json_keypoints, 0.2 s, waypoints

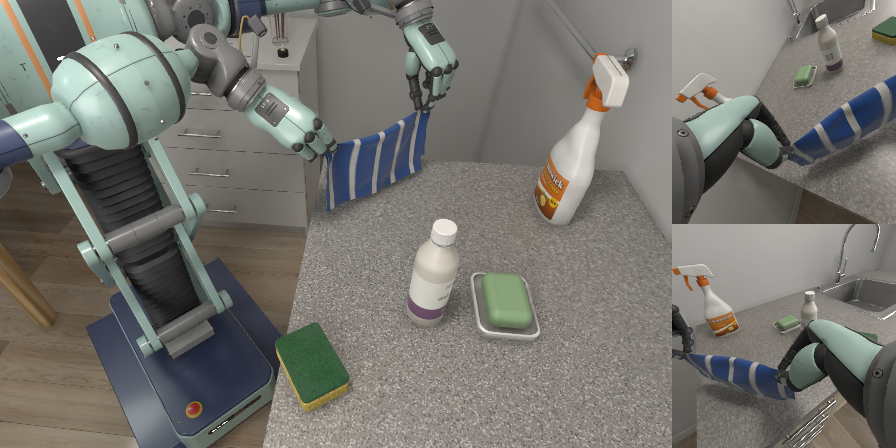R 463 258 151, 3 62 -79, 100 -5 1, 0, tips 16 40 123, 17 54 124, 7 45 62, -10 43 56. L 472 468 152, 1 1 -100, -100 5 -1, 0, tips 17 -40 122, 17 -54 124, 6 -45 62, -10 -43 56. Camera 915 -92 531, -56 45 -70, 63 78 0
{"right": {"points": [459.3, 184.0, 244.9, 453.5, 258.5, 150.5, 473.4, 257.6, 150.7], "thumb": [15.9, 40.1, 122.8], "index": [16.5, 54.3, 124.0], "middle": [6.8, 45.0, 62.3], "ring": [-9.9, 42.7, 55.9]}, "left": {"points": [471.3, 467.3, 272.1, 462.1, 468.6, 152.1, 482.1, 467.6, 152.2], "thumb": [17.2, -39.7, 122.2], "index": [17.0, -54.0, 123.5], "middle": [6.3, -45.4, 62.5], "ring": [-10.0, -43.4, 55.6]}}

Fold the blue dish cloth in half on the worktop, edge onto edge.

{"right": {"points": [423.0, 185.4, 247.5, 417.0, 260.0, 153.2, 437.4, 258.9, 153.2], "thumb": [17.0, 51.6, 118.3], "index": [18.5, 43.1, 119.7], "middle": [6.7, 45.1, 62.8], "ring": [-9.9, 41.4, 57.5]}, "left": {"points": [437.0, 470.4, 274.2, 426.7, 471.1, 154.2, 446.7, 470.1, 154.2], "thumb": [16.6, -50.1, 118.1], "index": [18.2, -44.1, 119.3], "middle": [6.3, -45.4, 62.4], "ring": [-10.0, -43.5, 55.6]}}
